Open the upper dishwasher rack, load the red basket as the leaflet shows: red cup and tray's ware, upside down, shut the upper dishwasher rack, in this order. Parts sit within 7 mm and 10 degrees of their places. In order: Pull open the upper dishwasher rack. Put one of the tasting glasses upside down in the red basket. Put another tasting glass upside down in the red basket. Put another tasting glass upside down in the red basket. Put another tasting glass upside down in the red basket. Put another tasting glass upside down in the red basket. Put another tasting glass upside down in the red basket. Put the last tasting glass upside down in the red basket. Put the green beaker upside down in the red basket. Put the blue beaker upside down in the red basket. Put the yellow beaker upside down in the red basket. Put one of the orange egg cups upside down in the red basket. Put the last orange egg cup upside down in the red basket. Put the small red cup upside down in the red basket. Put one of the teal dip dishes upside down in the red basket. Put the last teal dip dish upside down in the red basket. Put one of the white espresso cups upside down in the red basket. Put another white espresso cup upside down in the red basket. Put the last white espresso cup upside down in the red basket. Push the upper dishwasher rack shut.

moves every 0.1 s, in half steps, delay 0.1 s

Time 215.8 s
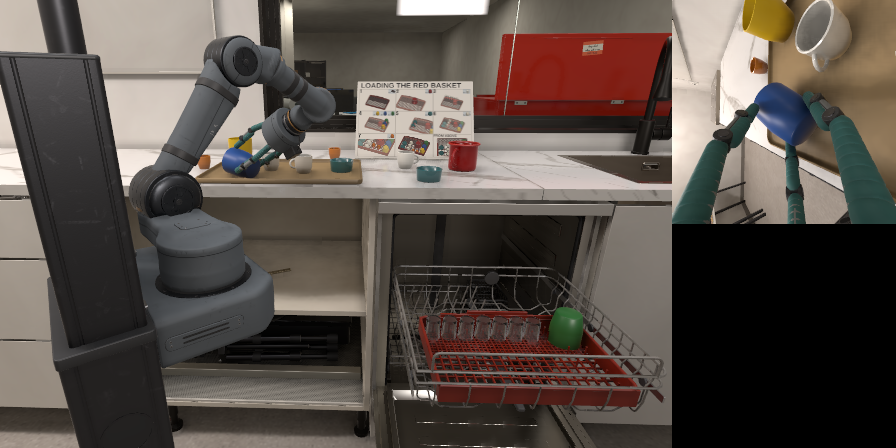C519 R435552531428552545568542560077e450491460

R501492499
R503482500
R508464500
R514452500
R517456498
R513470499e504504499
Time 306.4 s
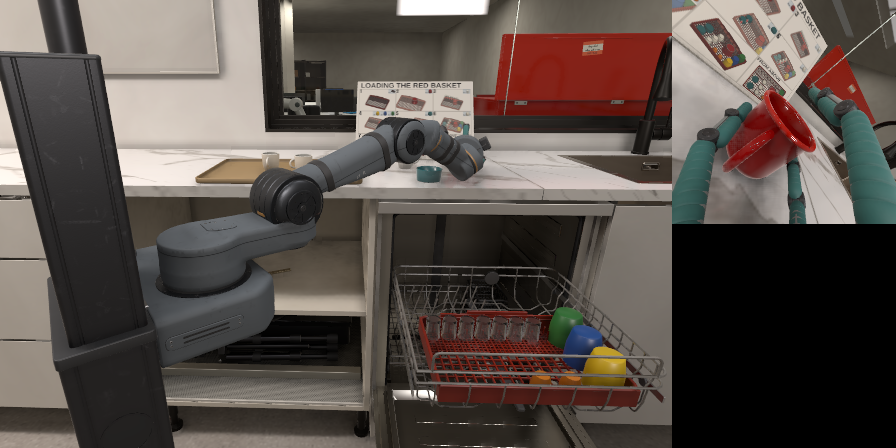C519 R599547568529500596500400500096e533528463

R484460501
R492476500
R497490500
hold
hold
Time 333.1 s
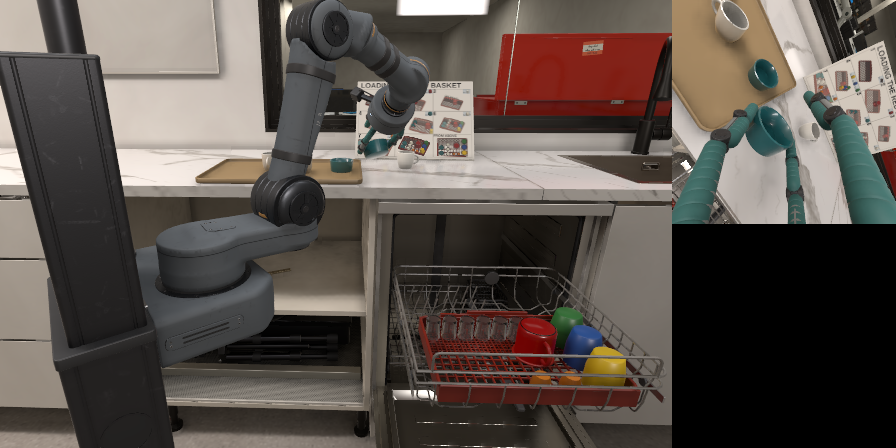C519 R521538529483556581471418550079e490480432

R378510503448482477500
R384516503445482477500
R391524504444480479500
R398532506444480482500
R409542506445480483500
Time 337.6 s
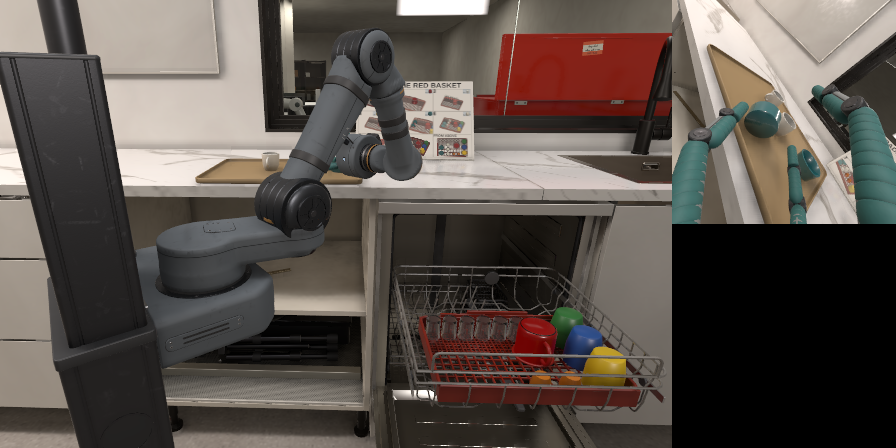C519 R484543516431502573498400502103e511491441

R470528526
R470528529
R474524525
R480518519
R488510511
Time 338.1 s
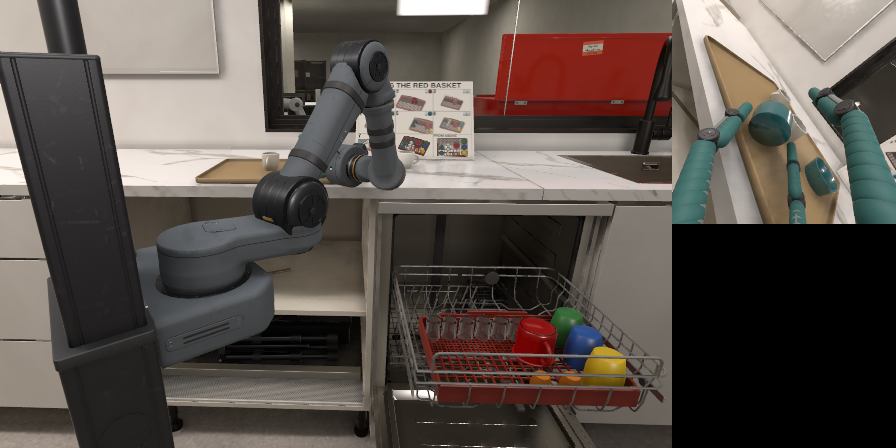C519 R476550522431502572499400502096e511494450

R494506506500500500460
R499502501500500500460
R499502501500500500460
R500500500500500500460
R500500500500500500460
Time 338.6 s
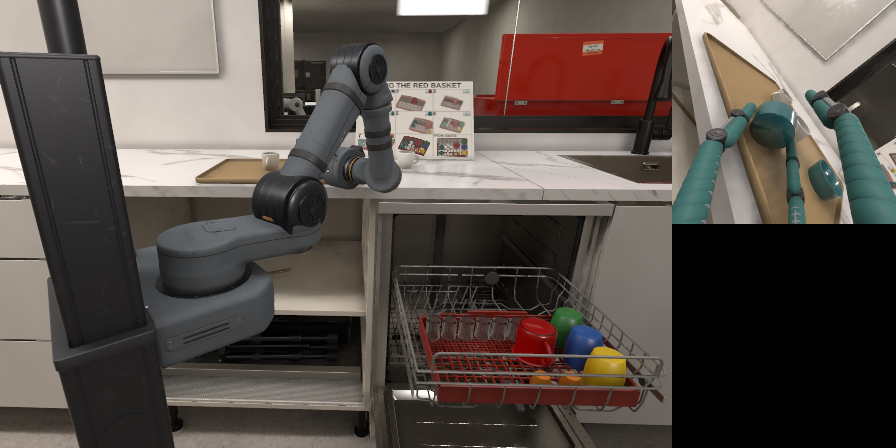C519 R475551524431502572499400502082e510495452

R500500500500500500460
R500500500500500500460
R500500500500500500460
hold
hold
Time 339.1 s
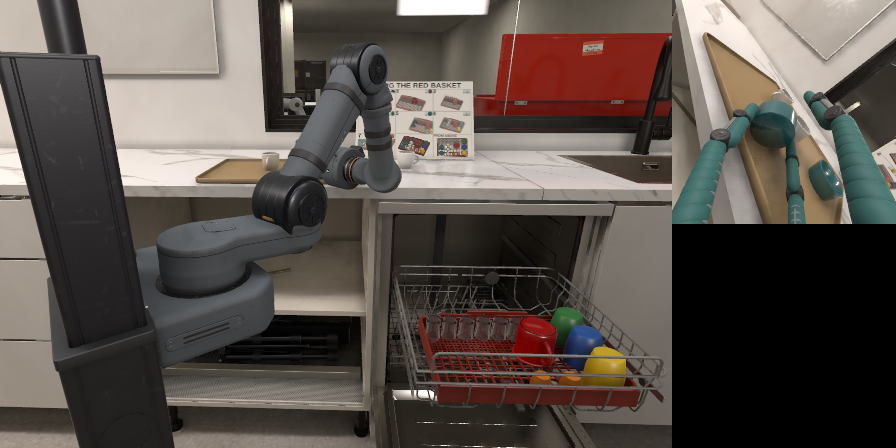C519 R475551524431502572499400502080e510495452

R501492499
R503480497
R507464493
R510452488
R510456488
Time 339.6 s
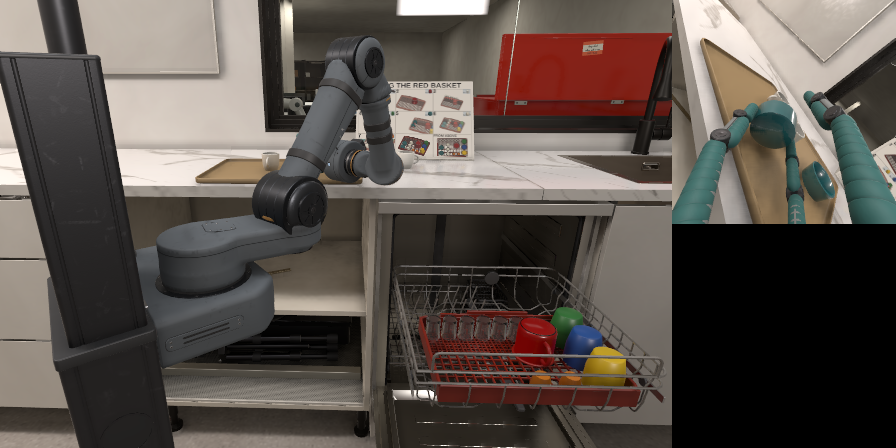C519 R476546523431503573498400502080e509492449

R509468492
R504484496
hold
hold
hold
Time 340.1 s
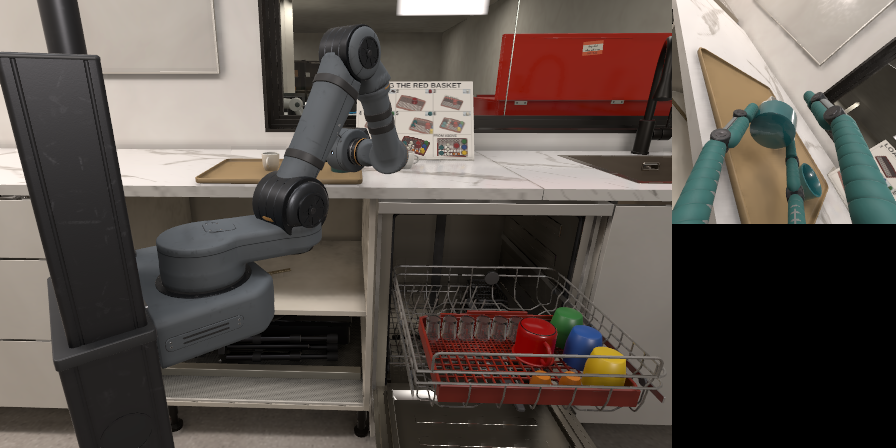C519 R477540521431502573499400502080e506489444

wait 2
R501498499
R509494489497500500500
R520490478
R539488457494498500500
R558490439489498500500
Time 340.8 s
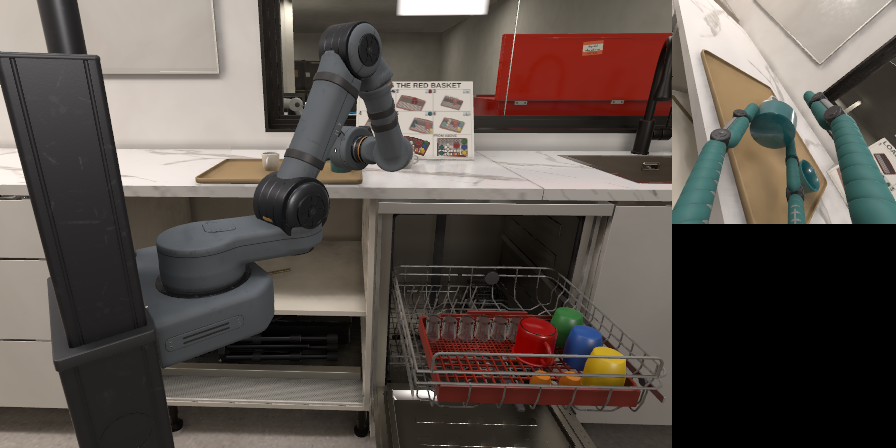C519 R480539517431504572498400504080e506488441

R574502424482500501500
R584516417474500502500
R588536419469500502500
R590552423465500501500
R588564427460502499500
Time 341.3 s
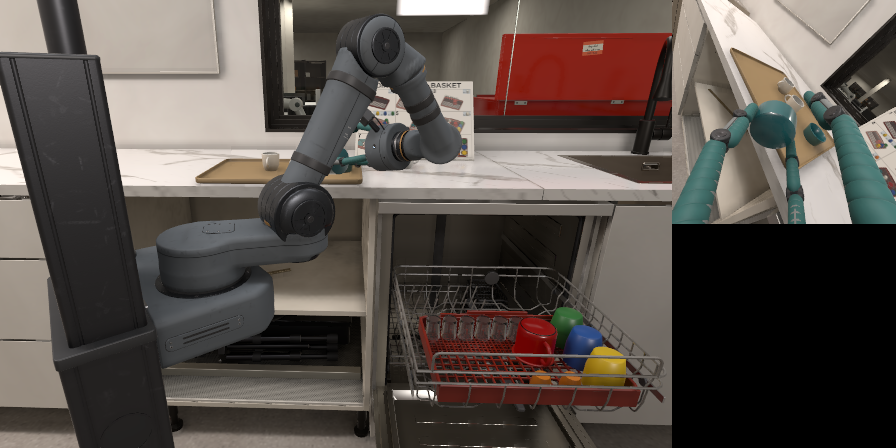C519 R502543497431520570499403526080e513488426

R587574431458506499500
R582582436455508499500
R581588437453510497500
R578592440452512496500
R576596441452514496500
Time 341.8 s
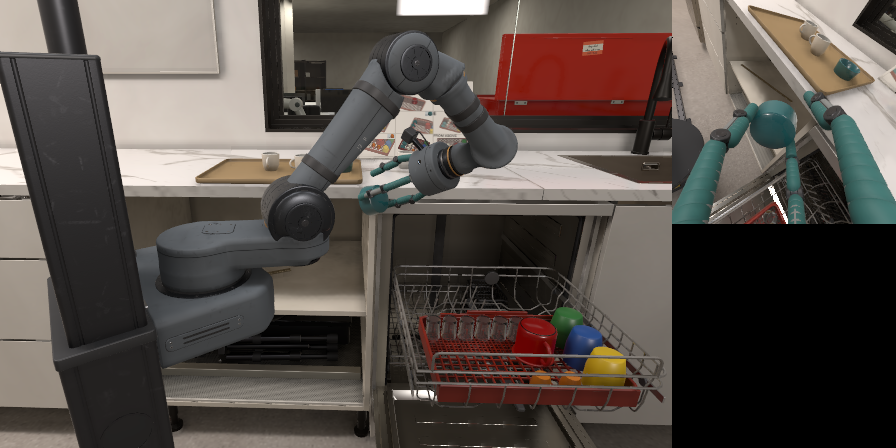C519 R525564479435547560501422562080e526494419

R575598443452516493500
R574600444451518492500
R569602445451520489500
R569606445449524487500
R568606444451526486500
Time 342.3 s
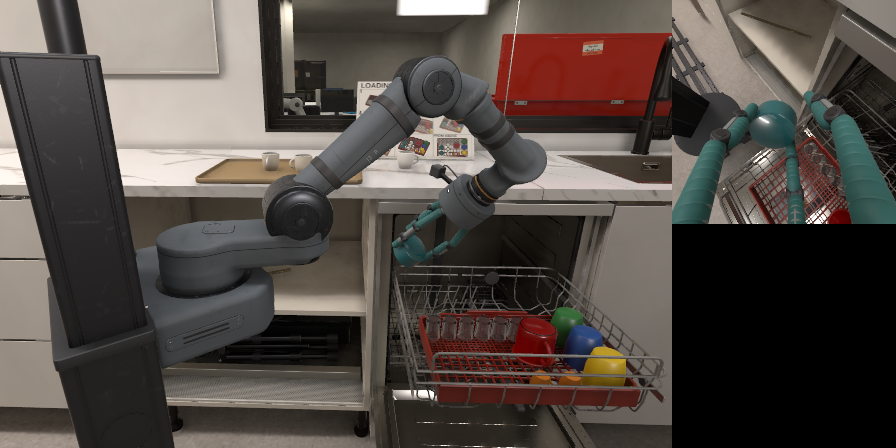C519 R545591463447574542511456589080e536503419

R564606445451528483500
R562608446451530480500
R559610446451534478500
R557610443450536473500
R550606445453536470500
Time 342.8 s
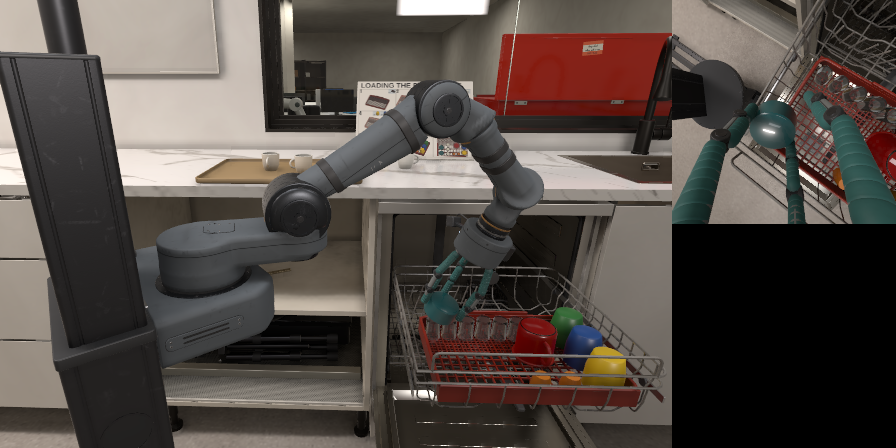C519 R562621447469594516535495594080e541511424

R542592452458534471500
R532576461467530474500
R522554474475520480500
R512532486485512487500
R504514493492506494500
